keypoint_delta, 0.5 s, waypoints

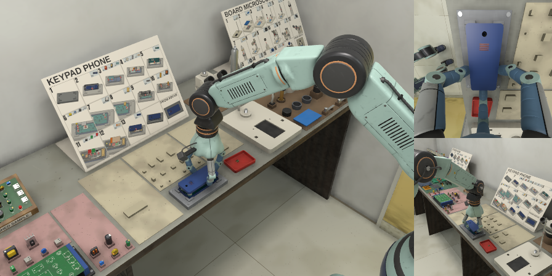R -3 826 867, -1 100 -1, -23 1 97, 53, tips 0 -34 146, 31 19 146, -28 17 146. Camera 866, 0 63 78, 100 0 0

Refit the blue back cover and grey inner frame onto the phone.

R500504500496501515503501486t500508498i491493497m507496498
